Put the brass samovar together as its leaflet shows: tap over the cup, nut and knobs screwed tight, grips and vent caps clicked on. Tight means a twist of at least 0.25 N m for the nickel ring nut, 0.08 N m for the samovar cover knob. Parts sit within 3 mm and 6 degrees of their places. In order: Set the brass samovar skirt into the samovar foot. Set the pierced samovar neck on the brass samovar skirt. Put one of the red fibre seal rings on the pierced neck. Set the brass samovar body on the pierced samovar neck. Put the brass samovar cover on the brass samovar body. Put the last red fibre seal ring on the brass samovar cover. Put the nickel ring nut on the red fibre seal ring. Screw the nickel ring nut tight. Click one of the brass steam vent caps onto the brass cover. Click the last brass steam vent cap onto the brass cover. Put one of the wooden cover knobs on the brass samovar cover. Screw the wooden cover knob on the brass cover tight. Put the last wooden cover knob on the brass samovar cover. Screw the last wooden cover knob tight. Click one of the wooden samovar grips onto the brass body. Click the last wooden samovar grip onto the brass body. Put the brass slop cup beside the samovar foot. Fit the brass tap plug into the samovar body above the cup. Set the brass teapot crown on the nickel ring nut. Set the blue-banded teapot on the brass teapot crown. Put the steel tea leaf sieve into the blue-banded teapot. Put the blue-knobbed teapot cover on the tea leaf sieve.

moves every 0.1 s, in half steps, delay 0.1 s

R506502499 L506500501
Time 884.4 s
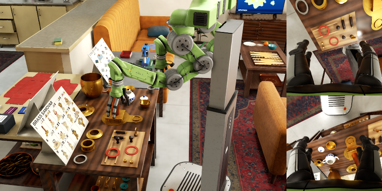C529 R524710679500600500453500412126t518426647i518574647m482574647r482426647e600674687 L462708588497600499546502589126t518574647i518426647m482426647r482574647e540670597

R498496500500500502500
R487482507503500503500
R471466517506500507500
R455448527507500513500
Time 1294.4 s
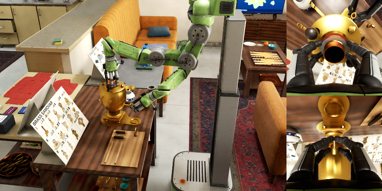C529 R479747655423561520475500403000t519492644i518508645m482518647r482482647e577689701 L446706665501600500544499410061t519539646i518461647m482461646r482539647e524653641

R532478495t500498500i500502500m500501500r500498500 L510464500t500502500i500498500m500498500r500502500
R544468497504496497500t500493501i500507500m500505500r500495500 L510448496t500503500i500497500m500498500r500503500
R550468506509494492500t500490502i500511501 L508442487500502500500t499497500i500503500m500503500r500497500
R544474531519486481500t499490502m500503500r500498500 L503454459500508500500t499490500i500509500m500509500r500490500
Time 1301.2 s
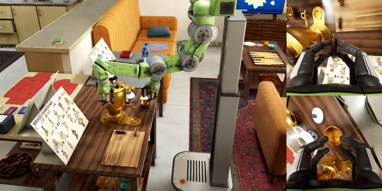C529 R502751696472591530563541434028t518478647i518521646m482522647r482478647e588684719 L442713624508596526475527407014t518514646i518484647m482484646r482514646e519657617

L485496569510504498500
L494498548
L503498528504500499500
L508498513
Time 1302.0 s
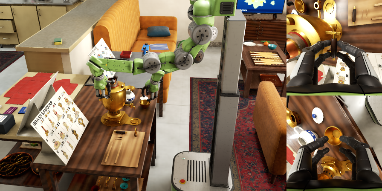C529 R502751696472591530563541434028t518478647i518521646m482522647r482478647e588684719 L438713636510595531473532409014t518514646i518484647m482484646r482514646e514654621

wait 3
L506488501
L504484501
hold
hold
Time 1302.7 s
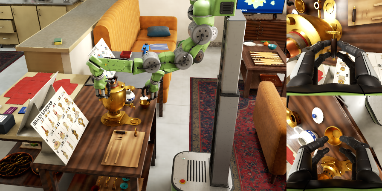C529 R502751696472591530563541434028t518478647i518521646m482522647r482478647e588684719 L437712636510595531473533409014t518514646i518484647m482484646r482514646e514653621

hold
L509502503t500492497i500513495m500512495r500489496
L509514503t500482491i500527486m500527486r500475487
L506518501t500471483i500541473m500541474r500461474
L508518501t500467480i500545468m500544469r500456468
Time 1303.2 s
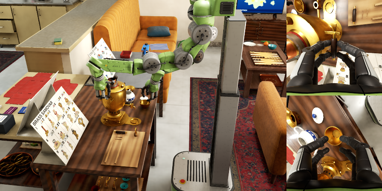C529 R502750696472591530563541434028t518478647i518521646m482522647r482478647e588684719 L437715636510595531473532409012t518513646i518485646m482486645r482513646e513655621

L511516502t500468480
L512512502
R504502501 Lr500458470
hold
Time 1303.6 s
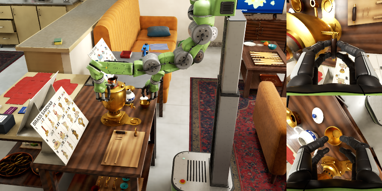C529 R502750696472591530563541434028t518478647i518521646m482522647r482478647e588684719 L438719635510595531473533409010t518512646i518486646m482486645r482512645e514657620

hold
hold
L509490503t500475487i500536479m500535480r500466480
L509486503t500491496i500514495m500513495r500487495
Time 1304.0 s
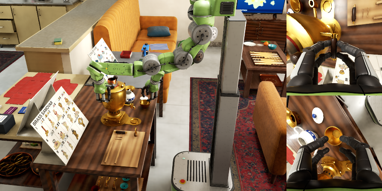C529 R502751696472591530563541434028t518478647i518521646m482522647r482478647e588684719 L437720636510595531473532409010t518512646i518486646m482486645r482512645e514657621

Lt500501500i500499500m500500501r500500501
L509484503m500499500r500501500
L508470501t500501499i500498499m500499499r500501499
L508454497t500501499i500498500m500498499r500501499
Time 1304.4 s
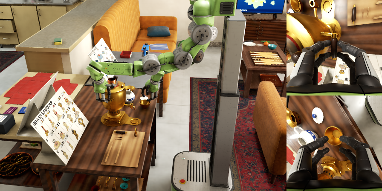C529 R502751696472591530563541434028t518478647i518521646m482522647r482478647e588684719 L437718635510595531473532409014t518515646i518485646m482484646r482515647e514656620

L512448486498498502500t500502500i500498500m500498500r500501499e469468497
L520450472496498503500t500504501i500497501m500497501r500504501e476478492
L538470449492496503500t500506501i500495501m500496501r500506501
L556496432487494504500m500496501
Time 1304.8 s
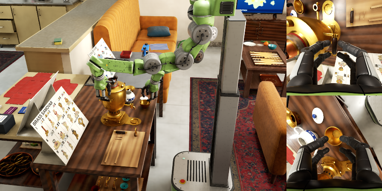C529 R502750696472591529563541434028t518478647i518521646m482522647r482478647e588683719 L440710631509595529474530408020t518518646i518482646m482482646r482517646e518656618

L569528428483492505500
L573558439478490504500m500498500
L563586467478490504500r500501500
L550608494478490504500
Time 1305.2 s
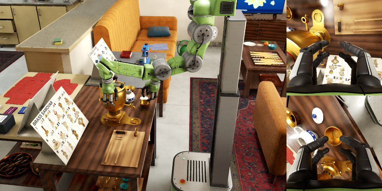C529 R502750696472591530563541434028t518478647i518521646m482522647r482478647e588683719 L452718616504599516480516403027t518522646i518479647m482479646r482521647e533668618

L534616510480492503500
L523612518484494503500
L515594520488496504500
L511576516490496504500
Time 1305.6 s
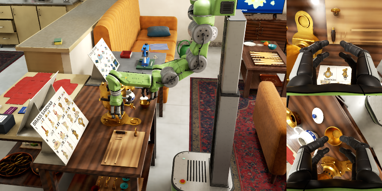C529 R502751696472591529563541434028t518478647i518521646m482522647r482478647e588683719 L458742618502600504485504401027t518522646i518478647m482478646r482522647e539679622

L508550513
L508530509
L505514505498500502500
L507504503498500502500
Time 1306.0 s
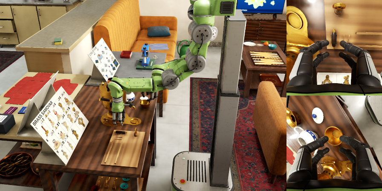C529 R502750696472591530563541434028t518478647i518521646m482522647r482478647e588683719 L459752620501600500486501401027t518522646i518478647m482478646r482522647e540681623

hold
L504500501
hold
hold
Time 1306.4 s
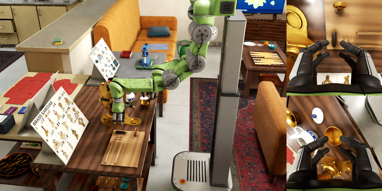C529 R502751696472591530563541434028t518478647i518521646m482522647r482478647e588683719 L458752621500600500486500401027t518522646i518478647m482478646r482522647e540681623

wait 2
L506500501
L508504501
L508506501
L508504501
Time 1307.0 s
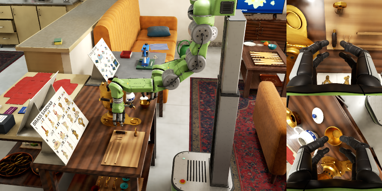C529 R502751696472591530563541434028t518478647i518521646m482522647r482478647e588683719 L459753620500600500486500401027t518522646i518478647m482478646r482522647e540682623

hold
hold
L506516501
L506534501
L506542501
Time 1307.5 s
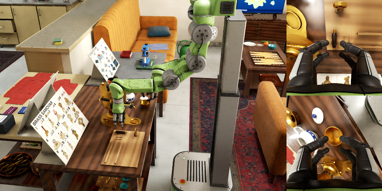C529 R502751696472591530563541434028t518478647i518521646m482522647r482478647e588683719 L459756621500600500486500401027t518522646i518478647m482478646r482522647e540682623

L506542501
L508542501
L506538501t500497500i500503500m500502500r500497500
L508530501500500502500t500495500i500505500m500504500r500495500
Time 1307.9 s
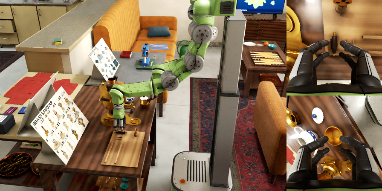C529 R502751696472591530563541434028t518478647i518521646m482522647r482478647e588683719 L459765621501600500486500401027t518522646i518478647m482478646r482522647e538683623

L506522501i500505500m500504500r500495500
Lt500495500i500505500m500504500r500495500
Lt500495500i500505500m500504500r500495500
L506498501t500495500i500506500m500504500r500495500
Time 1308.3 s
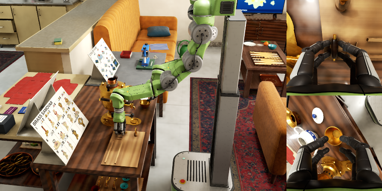C529 R502751696472591530563541434028t518478647i518521646m482522647r482478647e588683719 L459769621500600500486500401016t518516647i518483647m482483646r482516647e538683623

Lt500501500i500501499m500505500r500498500
Lt500497498i500506497m500504498r500495498
Lt500494497i500510496m500507497r500492496
Li500509497
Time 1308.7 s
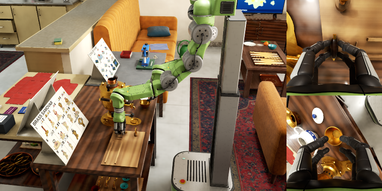C529 R502751696472591530563541434028t518478647i518521646m482522647r482478647e588683719 L459769621500600500486500401014t518515647i518485647m482484647r482515647e538684623

Lr500493497
R504504499 L506496501
R504516499 L506484501t500494498m500507497r500492497
R504528499 L506468501
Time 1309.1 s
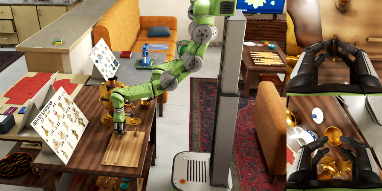C529 R502751696472591530563541434028t518478647i518521646m482522647r482478647e588684719 L459769621500600500486500401014t518514646i518485647m482485646r482514646e539684623

R504536499 L508454501
R506540501 L509442503i500509497
R506536501 L513426508498502500500
R506530499 L516410513
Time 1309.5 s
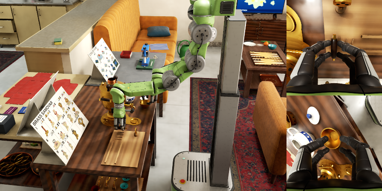C529 R502759696472591530563541434028t518478647i518521646m482522647r482478647e587686719 L460757621499600500486500401013t518514646i518485647m482485646r482514646e543683624

R506528499 L521398517498502498500
R504528499 L522392521496502499500
R504524501 L521390529496502499500e470470515
R504518501t500503500i500498501m500497500r500504500 L522390535496502499500
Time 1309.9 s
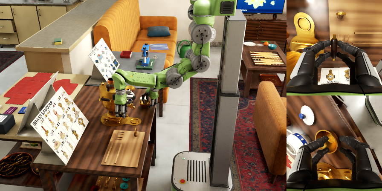C529 R502765696472591530563541434028t518478647i518521646m482522647r482478647e586687718 L463734625498600497484497401013t518514646i518485647m482485646r482514646e546679625

R504510499t500505500i500496501m500494500r500506500 L521394541494502499500
R504504499t500505500i500495500r500506500 L520396547494502499500
R504502501t500505500i500494500m500494500r500506500 L520402558494502499500
Rt500505500i500494500m500494500r500506500 L520410570494504499500e461424535
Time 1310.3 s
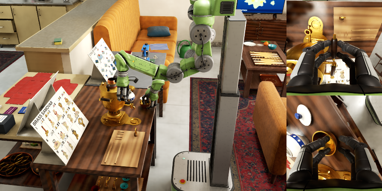C529 R502767696472591530563541434019t518483647i518518647m482517647r482483647e586687718 L466711634497600493483492402013t518514646i518485647m482485646r482514646e547669629

Rt500505500i500495500m500494500r500506500e473498486 L519432588490504500500e463424543
Rt500505500i500494500m500494500r500506500 L518452605488504500500
Rt500505500i500494500m500494500r500506500 L517480613488506500500
Rt501500500i500494500m500494500r500506500 L512490618488506502500
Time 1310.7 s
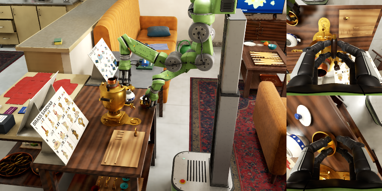C529 R502767696472591530563541434006t518489647i518511647m482510647r482490647e586687718 L468697654496599485480484403013t518514646i518485647m482485646r482514646e545656639

Rt500501500i500498500m500497499r500503499 L512502620488506502500
Rt500505498i500494497m500493496r500508496 L509504616488506504500
Rt500508497i500492496m500490495r500511495 L501512605490506504500
Ri500492496 L488524587492506503500
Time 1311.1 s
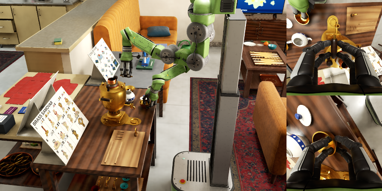C529 R502767696472591530563541434003t518490647i518509647m482509647r482491647e586687718 L468698679494597475476474407013t518514646i518485647m482485646r482514646e539652653

L474536563494504503500
L466544542494504503500
L463546522
L465544508500502502500
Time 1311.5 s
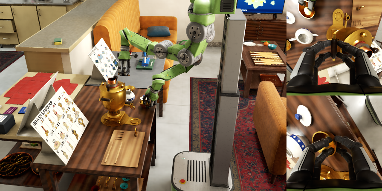C529 R502767696472591529563541434002t518491647i518508647m482509647r482492647e586687718 L461706693493595469473468409013t518514646i518485647m482485646r482514646e530651664

L475532498500502502500
L487520496
L499510494
hold
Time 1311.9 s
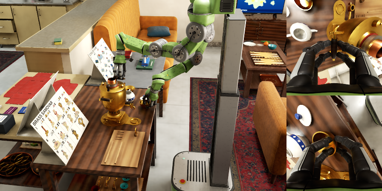C529 R502767696472591529563541434001t518491647i518508647m482509647r482492647e586687718 L454712694492594468473467410013t518514646i518485647m482485646r482514646e526650666

hold
hold
hold
hold
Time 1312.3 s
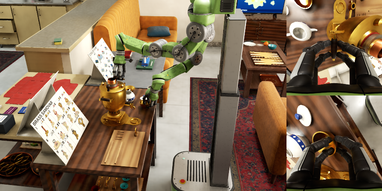C529 R502767696472591529563540434001t518491647i518508647m482509647r482492647e586687718 L454712694491595469473467409013t518514646i518485647m482485646r482514646e526650666

R504500497
R503500495 L511500492
hold
L511500492
hold
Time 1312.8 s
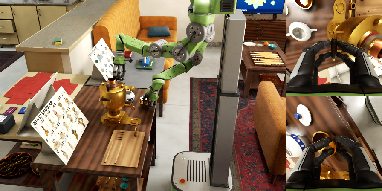C529 R502767696472591529563540434001t518491647i518508647m482509647r482492647e586687718 L454712694491595469473467409013t518514646i518485647m482485646r482514646e526651665

hold
L513514492500498500500t500491497i500513495m500512496r500488496
L515526491t500480491i500528486m500526487r500474487
L515528491500498500500t500470483i500542473m500540474r500460474
L513524494500498500500t500467479i500546467m500544469r500457469
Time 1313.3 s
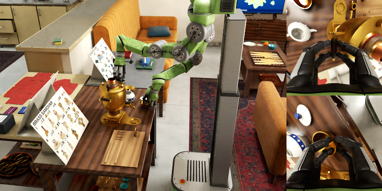C529 R502767696472591529563540434001t518491647i518508647m482509647r482492647e586687718 L455716693492595468473467409011t518513646i518485646m482485646r482513646e526653665

L511518494r500457469
L511514494
L511508494
hold
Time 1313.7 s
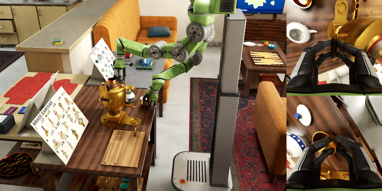C529 R502767696472591529563541434001t518491647i518508647m482509647r482492647e586687718 L455719693492594468474467409010t518512646i518486646m482486645r482512646e526653665

hold
Rt500507497i500491496m500488495r500512495 L511502494t500475486i500537478m500535479r500466479
R502500500t500511494i500484492m500482491r500518491 L511498494t500491496i500514495m500513495r500487495
Rt500513493i500481490m500479489r500520489 Lt500501500i500500501m500500501r500500501
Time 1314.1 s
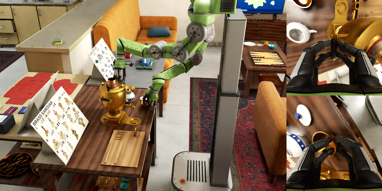C529 R502767696472591529563540434000t518492646i518508646m482509647r482492647e586687718 L455719693492594468474467409011t518513646i518485647m482485646r482513646e526653665

Rr500520489 L511496494t500501500i500499500m500499500r500501500
Ri500482491 L513482496t500501499i500499499m500499499r500501499
L514464500t500502500i500499499m500499499r500501499
L524452498500502500500t500503500i500498500m500498500r500503500
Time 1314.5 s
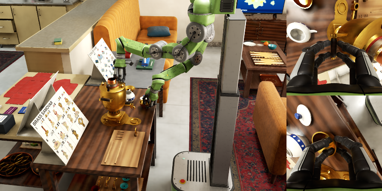C529 R502767696472591529563540434000t518492646i518508646m482508647r482493646e586687718 L455716694492594468474467409015t518515646i518484646m482484646r482514646e527652665

L540446495502504498500t500503500i500497500r500504500
L568452484503510495500t500503501r500504501
L592462468503518493500m500499501
L591478440504526489500
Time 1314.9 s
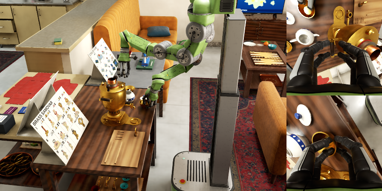C529 R502767696472592529563540434000t518492646i518508646m482508647r482493646e586687718 L467705691491595471466470411022t518519647i518481646m482482646r482519646e537654659

L571490415506534487500m500499500
L543504391506542485500
Re471498487 L520516379507548483500e506544440
L509522373507548483500
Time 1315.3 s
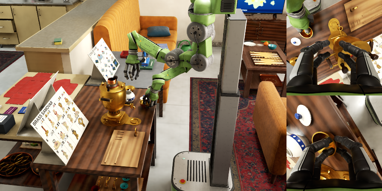C529 R502767695472591529563540434000t518492646i518508646m482508647r482493646e586687718 L477705670493598480438480424022t518519647i518481646m482481646r482519647e550662643

R502500500 L503526374508546487500
R504488499 L498532379506544489500
R505472495500498500500 L494540381507540491500
R507468483500488500500 L490546382507536493500
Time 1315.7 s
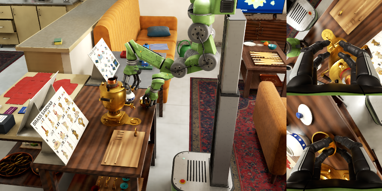C529 R502764695472592529564540434000t518492646i518508646m482508647r482493646e586686718 L476711644496599488415491448022t518519647i518481646m482481646r482519647e555670631

R509472468500478500500 L485550385505534495500
R510486450502468502500 L481552386505532495500
R508498438500458502500 L479554388506530497500
R509506432500454500500 L480552390506530497500
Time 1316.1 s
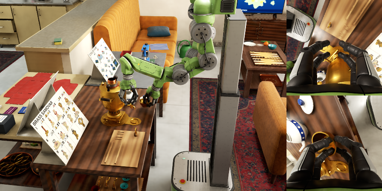C529 R503760685466591522577541451000t518492646i518508646m482508647r482493646e588686718 L472722620498600495405497470022t518519647i518481646m482481646r482519647e553677624

R511508431500454500500 L481548396506530497500
R511506431500454500500 L485540411504524499500
R511506433500456500500 L490532431502520500500
R509506444498460500500 L494520454502514502500
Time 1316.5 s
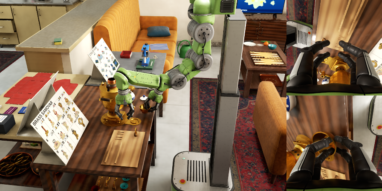C529 R505761670460591510589541480000t518492646i518508646m482508647r482493646e587686716 L468731600500600500401500488022t518519647i518481646m482481646r482519647e547679617

R509504456498468500500 L499512472500508502500
R507502470498478500500
R507502483498486500500 L504500499
R505502493
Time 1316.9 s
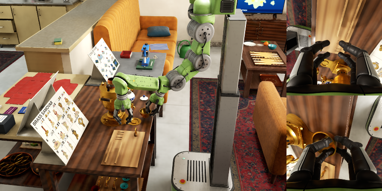C529 R506762662459591502591541496000t518492646i518508646m482508647r482493646e587686716 L467733596500600500400500492022t518519647i518481646m482481646r482519647e546680616

hold
hold
hold
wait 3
R507502503 L507500505
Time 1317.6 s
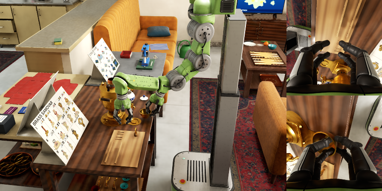C529 R506762662459591501591541496000t518492646i518508646m482508647r482493646e587686715 L467733596500600500400500492022t518519647i518481646m482481646r482519647e546680616

hold
R504500501
hold
hold
R489502496
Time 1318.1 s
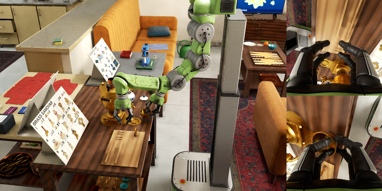C529 R506762662459591501591541496000t518492646i518508646m482508647r482493646e587686716 L467733597500600500400500492022t518519647i518481646m482481646r482519647e547680616

R472502489
R459500483500500498500
R452500480 L504500501
R448502480
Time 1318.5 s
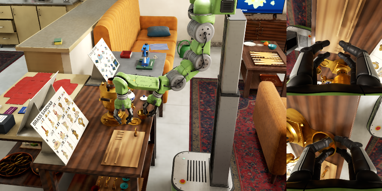C529 R498763659460592501592540496000t518492646i518508646m482508647r482493646e580686709 L467733597500600500400500492022t518519647i518481646m482481646r482519647e547680616

R452502482500500500500
R465504486
R480506491
R493510497500500500500
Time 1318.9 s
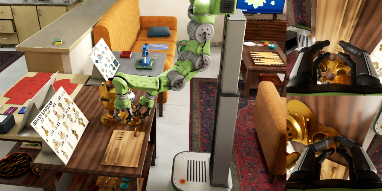C529 R488764655461592502592539496000t518492646i518508646m482508647r482493646e572684703 L467733597500600500400500492022t518519647i518481646m482481646r482519647e547680616

R500512500t501512494i499482491m499479489r499520489
R504508501t501512495i499482491m499479489r499520490
Ri499482491m499479489r499520490
Ri499482491m499479489r499519489
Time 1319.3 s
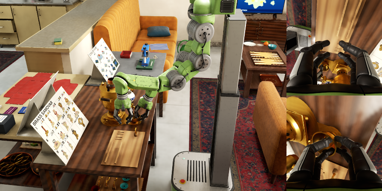C529 R487766654461592502592539496000t518492646i518507646m482508647r482493646e571684702 L467733597500600500400500492022t518519647i518481646m482481646r482519647e547680616

R504500501i499482491m499479489r499520489
Ri499482491m499479489r499520489
Ri499482491m499479489r499519490
R504502501t501509496i499486494m499484493r499515493
Rt500503499i500495498m500494498r500505498
